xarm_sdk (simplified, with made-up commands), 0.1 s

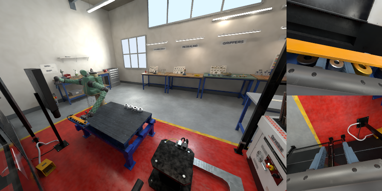R 565 -329 988, 26 0 -97, 0 100 0, 46. L 794 867 715, 100 0 9, 0 -100 0, 31. Base. Camera 1227 2332 1537, -77 -51 -39, -53 85 -5
right.set_servo_cartesian([565.4, -329.1, 988.3, -179.8, 14.9, -179.7])
right.set_gripper_position(355)
left.set_servo_cartesian([794.1, 867.2, 715.5, -2.3, -84.6, -177.5])
left.set_gripper_position(238)
base.move(0.0, 0.0, 0.0)

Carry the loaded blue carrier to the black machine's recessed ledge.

right.set_servo_cartesian([564.9, -329.6, 988.5, -179.9, 15.0, -179.7])
left.set_servo_cartesian([794.6, 866.8, 722.8, -1.0, -84.2, -178.9])
left.set_gripper_position(239)
base.move(6.7, 0.0, 0.0)
